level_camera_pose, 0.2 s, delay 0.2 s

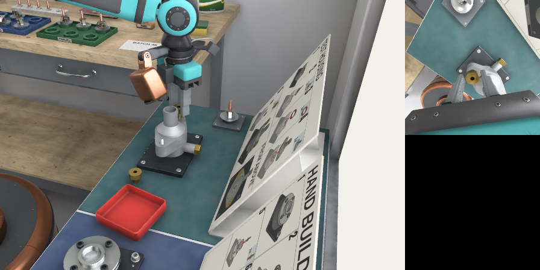R -44 469 785, 0 100 0, 62 0 -78, 36. Camera 569, 1 57 82, 100 -3 0
R489617446500600500562500422036

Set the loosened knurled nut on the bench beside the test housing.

R489617446500600500531500405036
